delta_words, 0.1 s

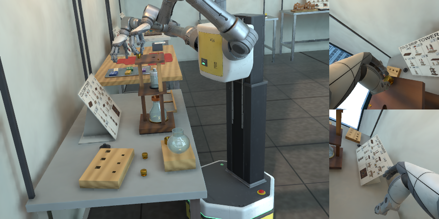R -303 411 2056, 0 100 0, -65 0 -76, 89, tips 10 -1 133, 26 104 135, 7 104 135, -11 44 71. L -157 311 1688, 5 95 -31, 69 19 70, 15, tips 16 -34 134, 26 -67 136, 6 -63 134, -12 -47 60. Base. Camera 727, -3 35 94, 100 7 0

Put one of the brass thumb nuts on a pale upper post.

R right 0 open 1t500500500i500500500m500500500r500500500 L down 1 tipaway 0 open 2t500501500i500499500m500499500r500500500 B500500500
